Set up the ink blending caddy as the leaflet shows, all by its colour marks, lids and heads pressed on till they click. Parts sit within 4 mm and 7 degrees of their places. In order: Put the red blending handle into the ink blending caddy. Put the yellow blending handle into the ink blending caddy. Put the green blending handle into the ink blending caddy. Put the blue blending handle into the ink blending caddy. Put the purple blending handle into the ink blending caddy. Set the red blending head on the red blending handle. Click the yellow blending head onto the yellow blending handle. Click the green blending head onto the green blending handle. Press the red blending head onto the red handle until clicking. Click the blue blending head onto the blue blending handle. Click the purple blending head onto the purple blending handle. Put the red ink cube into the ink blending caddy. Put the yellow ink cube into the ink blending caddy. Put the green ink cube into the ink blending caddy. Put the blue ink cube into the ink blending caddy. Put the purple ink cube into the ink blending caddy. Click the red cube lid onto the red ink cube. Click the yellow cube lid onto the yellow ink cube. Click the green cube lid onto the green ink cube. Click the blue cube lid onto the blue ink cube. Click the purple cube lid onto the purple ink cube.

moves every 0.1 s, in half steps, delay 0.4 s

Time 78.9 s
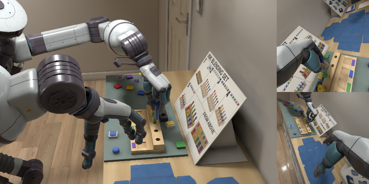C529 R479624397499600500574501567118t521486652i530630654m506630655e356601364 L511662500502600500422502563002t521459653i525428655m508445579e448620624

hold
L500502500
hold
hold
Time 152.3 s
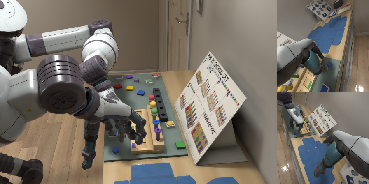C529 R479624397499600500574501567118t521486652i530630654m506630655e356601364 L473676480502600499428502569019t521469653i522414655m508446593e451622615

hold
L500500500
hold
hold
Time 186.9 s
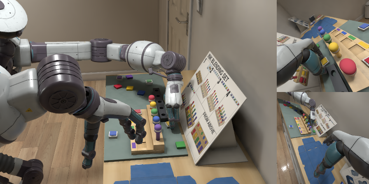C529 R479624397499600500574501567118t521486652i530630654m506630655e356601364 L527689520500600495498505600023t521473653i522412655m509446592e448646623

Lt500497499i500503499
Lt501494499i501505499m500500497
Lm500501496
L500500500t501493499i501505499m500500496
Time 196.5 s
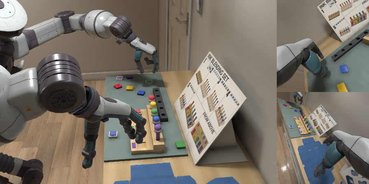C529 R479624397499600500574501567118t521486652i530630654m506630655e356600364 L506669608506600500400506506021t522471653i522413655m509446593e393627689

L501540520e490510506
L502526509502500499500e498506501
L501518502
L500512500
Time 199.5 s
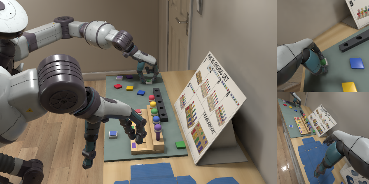C529 R479624397499600500574501567118t521486652i530630654m506630655e356602364 L508688621505600501401506487016t521469653i523419655m509446586e389635691

L490432420503532500500
L489444412503536500500
L489458412503538500500
L491464411503540500500e535480479
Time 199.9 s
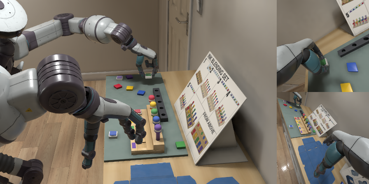C529 R479624397499600500574501567118t521486652i530630654m506630655e356601364 L507676615506600501401506492016t521469653i523419655m509445584e391630690

L489472412502540499500
L488478411502540499500
L489482412500540500500
L489486412501540502500e541492471
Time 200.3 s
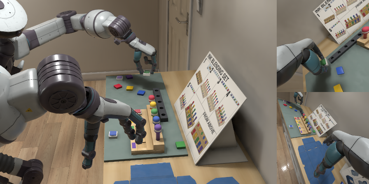C529 R479624397499600500574501567118t521486652i530630654m506630655e356601364 L504665595506600502402506520016t521469653i523419655m509445584e399625685

L489490412501540502500e543490467
L489494412502540499500
L489496412502540499500
L489500412502540499500
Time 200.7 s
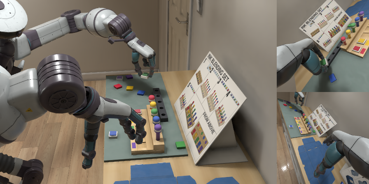C529 R479624397499600500574501567118t521486652i530630654m506630655e356601364 L502661580507600502410506543016t521469653i523419655m509445584e404624682

L491498411501540502500e551502455
L489500412501540502500e550502453
L488500411502540499500e548504452
L488500411502540499500e549508449
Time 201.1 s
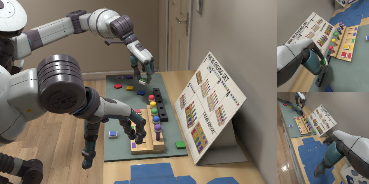C529 R479624397499600500574501567118t521486652i530630654m506630655e356601364 L500660562508600502425505567016t521469653i523419655m509445584e413623675

L488508411503540500500e552510441
L489514412501538502500e551518439
L491522411500538500500e550520435
L491534414502538499500e547528435
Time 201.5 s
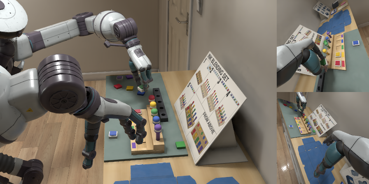C529 R479624397499600500574501567118t521486652i530630654m506630655e356601364 L498660544509600501447504585016t521469653i523419655m509445584e423623665

L491550414502536499500e544534434
L490566422502532499500e540542435
L494568443500520500500e527540454
L496562464
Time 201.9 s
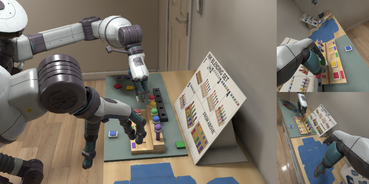C529 R479624397499600500574501567118t521486652i530630654m506630655e356601364 L496663527509600501472502596016t521469653i523419655m509445584e434626653

L497548484
L498534494
L499522498
L500516500
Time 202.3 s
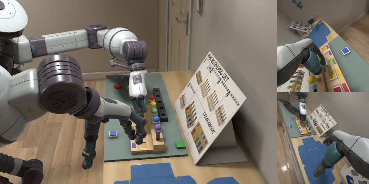C529 R479625397499600500574501567118t521486652i530630654m506630655e356601364 L494675513509600500490501600016t521469653i523419655m509445584e441633640

hold
hold
hold
L500506497
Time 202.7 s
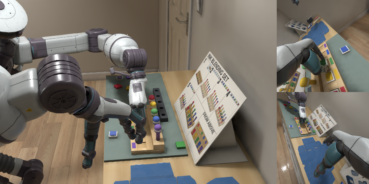C529 R479624397499600500574501567118t521486652i530630654m506630655e356601364 L494682511509600500490501599016t521469653i523419655m509445584e442638639

L499510496
L500514497
L500510500502498499500
L499506498
L496502498
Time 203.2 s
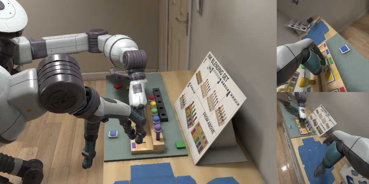C529 R479624397499600500574501567118t521486652i530630654m506630655e356601364 L494683511509600500490501599016t521469653i523419655m509445584e442639639

L496502495
L497504497
L499504498498502504500
L501504502496502508500t501495500i501504499
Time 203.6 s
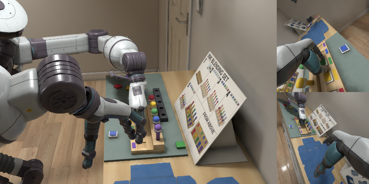C529 R479624397499600500574501567118t521486652i530630654m506630655e356601364 L494685511509600500489501599016t521469653i523419655m509445584e442639639

L503504500t500498500i500501500
Lt500501500i500499500
hold
Lt500501500i500499500
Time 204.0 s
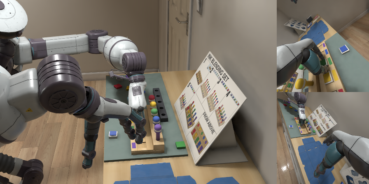C529 R479624397499600500574501567118t521486652i530630654m506630655e356601364 L493685510508600499489502599017t521470653i523420655m509445584e442640639

Lt500502500i500499500
Lt500504500i499497500
Lt500505500i499496500
Lt500505500i499496500
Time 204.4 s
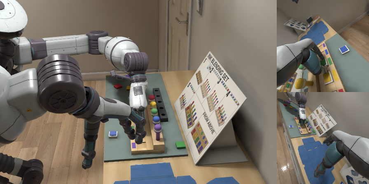C529 R479624397499600500574501567118t521486652i530630654m506630655e356601364 L493685510506600499490502599018t521471653i523418655m509445584e442641638

Lt500505500
hold
L500502500e498494504
L500500500
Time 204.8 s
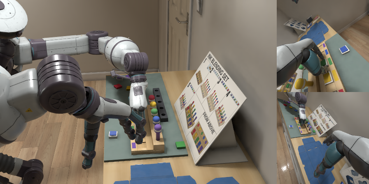C529 R479624397499600500574501567118t521486652i530630654m506630655e356601364 L493685510506600499490502599022t521473653i522415655m509445584e442641638

hold
Li500501500
Lt501501501
hold
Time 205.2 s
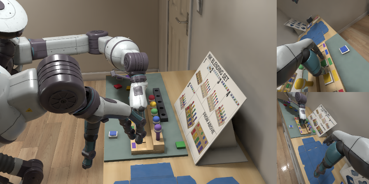C529 R479624397499600500574501567118t521486652i530630654m506630655e356601364 L493685510506600499490502599025t521475653i522414655m509445584e442640638

Lt501500501
L498494501
L498484501
L494472499t500499500i500499500m500500502
L485464497498500501500t500497499i500498499m500500503
L461466491497502503500t500496499m500499504
L433478486497504505500t500496500m500499504e493490514
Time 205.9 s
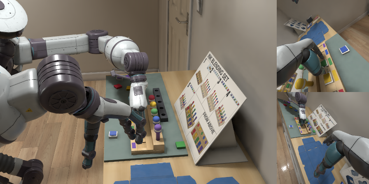C529 R479624397499600500574501567118t521486652i530630654m506630655e356601364 L493684510506600499490502599025t521476654i522414655m509445584e442640638

L414494481497506505500e493496514
L410506479497506505500i500501500m499500503e493504511
L422516482497506505500e495512507
L443520488m500500502
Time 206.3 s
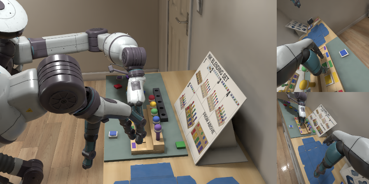C529 R479624397499600500574501567118t521486652i530630654m506630655e356601364 L490678510505600498490503599024t522473653i522413654m509445587e442637639

L464522494498504504500m500501502
L481522495
L490518498
L496514498m500500501
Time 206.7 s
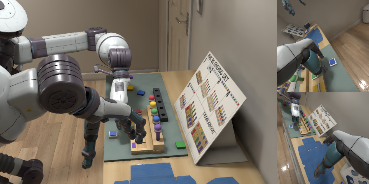C529 R479624397499600500574500567118t521486652i530630654m506630655e356601364 L473678506502600496494505600021t522471654i522413654m508445590e441637642

L500508500
hold
L500502500
hold
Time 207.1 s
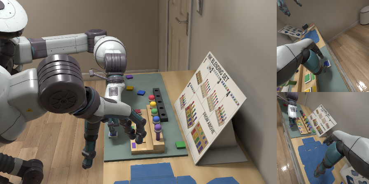C529 R479624397499600500574501567118t521486652i530630654m506630655e356601364 L468682505501600495495505600021t522471654i522413654m508446592e440640642

hold
L500510500500498500500
L500520500
L500526500
L500522500
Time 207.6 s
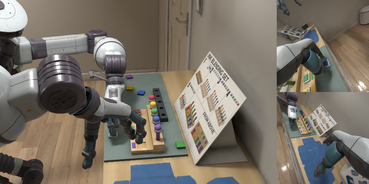C529 R479624397499600500574501567118t521486652i530630654m506630655e356601364 L467684505500600495495505600021t522471654i522413654m508446593e440641642

L500518500
L500512500
hold
Lt500497500
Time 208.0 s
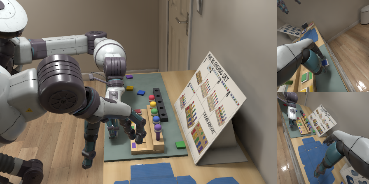C529 R479624397499600500574501567118t521486652i530630654m506630655e356601364 L467687505500600495495505600021t522471654i522413654m508446593e440643642

Lt500494500i500504501
hold
Lt500493499i501505500
Lt500493499i501506499
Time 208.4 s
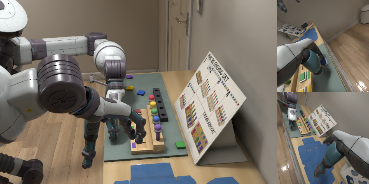C529 R479624397499600500574501567118t521486652i530630654m506630655e356601364 L467689505500600495495505600021t522471654i522413654m508446593e440644642

Lt500496499i501504499
Lt500493499i500507499m500500497
Lm500501496
Li500505499m500500496
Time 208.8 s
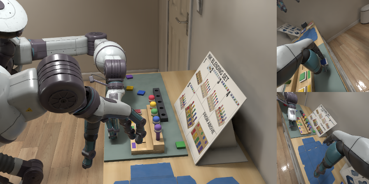C529 R479624397499600500574501567118t521486652i530630654m506630655e356601364 L467689505500600495494505600017t522468654i523417655m508445593e440644642

L500502497m500500496
L502498499
L502490499m500500496
L502480499e501484502
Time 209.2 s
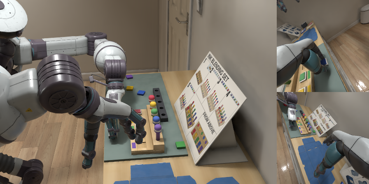C529 R479624397499600500574501567118t521486652i530630654m506630655e356601364 L467689505500600495494505600016t522469654i523418655m509446590e440644642

L509466498
L522456495
L548454486502498496500
L574460480505494493500e523464459
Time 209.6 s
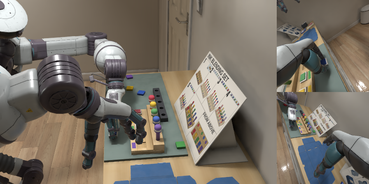C529 R479624397499600500574501567118t521486652i530630654m506630655e356601364 L468688504500600495495505600015t521468654i523418655m509445585e440644642

L590474474505494491500e526466453
L593490474505494491500
L579508479505494491500
L558516485
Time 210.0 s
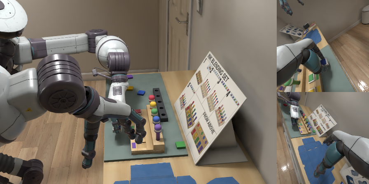C529 R479624397499600500574501567118t521486652i530630654m506630655e356601364 L474680503502600496494505600015t521468654i523417655m509445584e441640640

L535520492503498495500
L517522496
L507518499
L503514500
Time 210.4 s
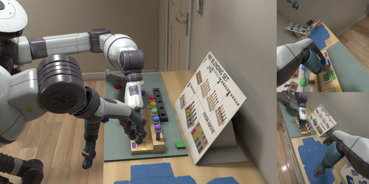C529 R479624397499600500574501567118t521486652i530630654m506630655e356601364 L491678498507600499490501599015t521468654i523417655m509445584e446635630

hold
hold
hold
L498504501499498498500
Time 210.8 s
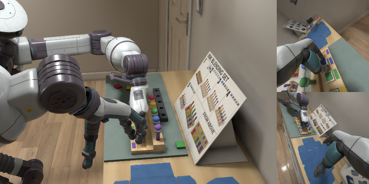C529 R479624397499600500574501567118t521486652i530630654m506630655e356601364 L495682497509600500490500599015t521468654i523417655m509445584e447637627

L498510501
L498512501498498501500
L499508498
L500506497t502494498m500500499
L497504497
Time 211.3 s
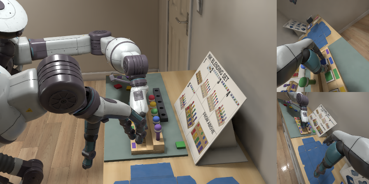C529 R479624397499600500574501567118t521486652i530630654m506630655e356601364 L495683497509600500489501599015t521468654i523417655m509445584e447637628

L496502495
Le500494500
L500502497498500504500
L501504502495500507500t501495499i501504499
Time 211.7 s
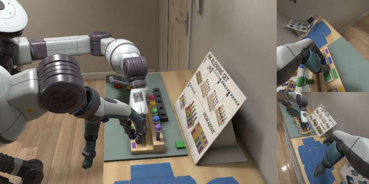C529 R479624397499600500574501567118t521486652i530630654m506630655e356601364 L495684497509600500488501599015t521467654i523417655m509445584e447639628

L501504502t500498500i500501500
Lt501500500i500499500
Lt500501500
Lt500502500i500499500
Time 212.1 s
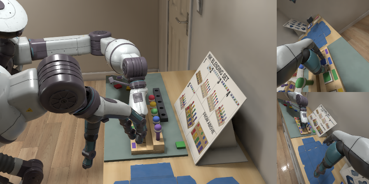C529 R479624397499600500574501567118t521486652i530630654m506630655e356601364 L494685497508600499488501599016t522468653i523418655m509445583e447638628

hold
Lt500504500i499497500
Lt501505501
Lt501506501
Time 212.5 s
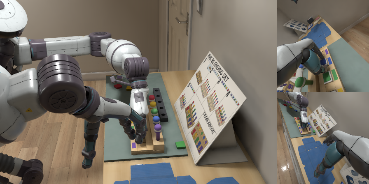C529 R479624397499600500574501567118t521486652i530630654m506630655e356601364 L494685497506600498488503599016t521468653i523416655m509445583e447639628

hold
hold
L501502502t501505500
L501500502t501505500
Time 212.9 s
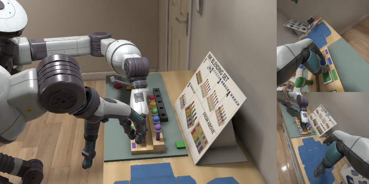C529 R479624397499600500574501567118t521486652i530630654m506630655e356601364 L494685497506600498488503599019t521470653i522414655m509445583e447639628

Lt501505500
L500498500500500500500
hold
Lt500502501
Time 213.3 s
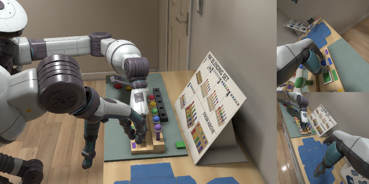C529 R479624397499600500574501567118t521486652i530630654m506630655e356601364 L494685497506600498488503599022t521472653i522413655m509446583e447639628

Lt500501501
L501494502t500500501
L501482502
L498470510t500499500
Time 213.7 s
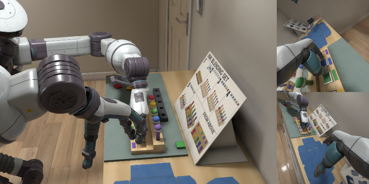C529 R479624397499600500574501567118t521486652i530630654m506630655e356601364 L494684497506600498488503599025t522475653i522413655m509446583e447639628

L493460526t499497499i500499499m500500503
L488464557500492500500t499496499m500499505e478476552
L484474587498480501500m500499505e461474585
L479486609498468501500i500501500m500499504
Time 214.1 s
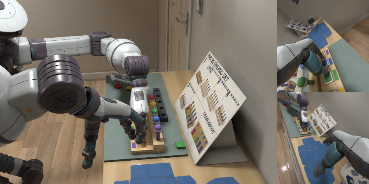C529 R479624397499600500574501567118t521486652i530630654m506630655e356601364 L494682497506600498488503599025t522475654i522413655m509446583e447639628

L477494616498464501500
L477498616498464501500m500500503e430490606
L477500613498464501500e426488598
L477502613498462501500e422490594
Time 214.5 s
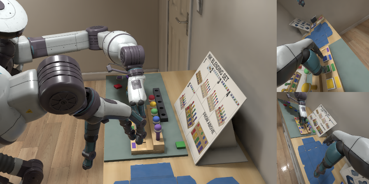C529 R479624397499600500574500567118t521486652i530630654m506630655e356601364 L492676510506600498479503598022t521471653i522412654m509445588e443634637

L478500615498462501500m500501502e418494589
L477500616500464503500e416496583
L478498615501464502500e414494578
L477502613501462502500e413494570
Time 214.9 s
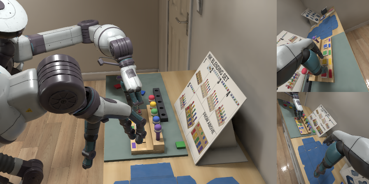C529 R479624397499600500574500567118t521486652i530630654m506630655e356601364 L487675533506600498455505589022t521471653i522413655m509445591e429632659

L478502615498462501500e407498567
L477500616498464501500e405500561
L477500616498464501500e403500558
L478500615501462502500e408496549
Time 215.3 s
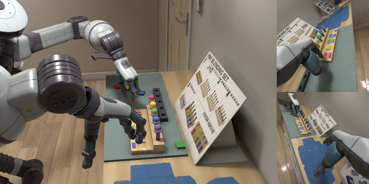C529 R479624397499600500574500567118t521486652i530630654m506630655e356601364 L483675556506600499434505575021t521471653i522413655m509446593e412631676

L478502615501462502500e407500544
L477500613500464500500e404500538
L476502614498464501500e403500534
L478500615498462501500e405496530
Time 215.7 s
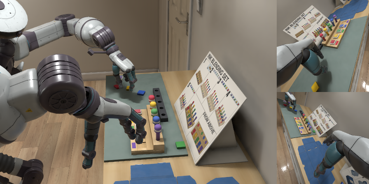C529 R479624397499600500574500567118t521486652i530630654m506630655e356601364 L478676579506600498417506555021t521471653i522413655m509446593e393631689

L480500616500462503500
L477506613501462502500
L479510612500464500500
L481520599500470500500
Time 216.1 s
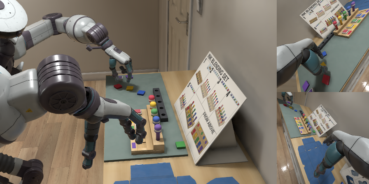C529 R479624397499600500574500567118t521486652i530630654m506630655e356601364 L474676602506600499405506532021t521471653i522413655m509446593e373631697

L484526581501482502500
L490526553501492502500
L496526529
L499520514
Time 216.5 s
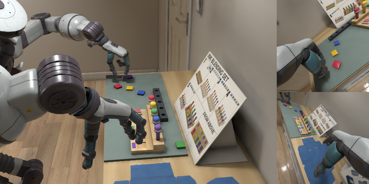C529 R479624397499600500574500567118t521486652i530630654m506630655e356601364 L470677624506600499400506506021t521471653i522413655m509446593e355632702

L498516504
L498510501
hold
L502502499
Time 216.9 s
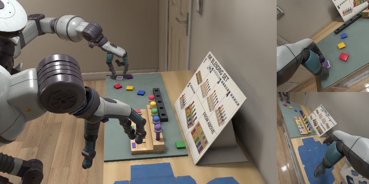C529 R479624397499600500574500567118t521486652i530630654m506630655e356601364 L468682634505600500400505501021t521471653i522413655m509446593e345633703

hold
hold
L500510500
L500520500
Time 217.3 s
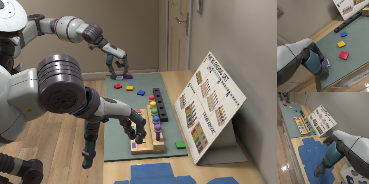C529 R479624397499600500574501567118t521486652i530630654m506630655e356601364 L467684635505600500400505501021t521471653i522413655m509446593e345634703

L500526500
L503522500
L500518500
L500512500
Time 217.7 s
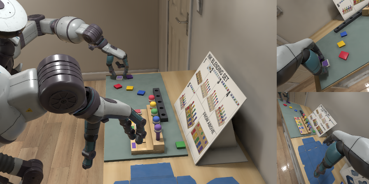C529 R479624397499600500574501567118t521486652i530630654m506630655e356601364 L467685634505600500400505501021t521471653i522413655m509446593e345634703

L500506500
Lt500499500i500501500
Lt500496500i500504500
hold
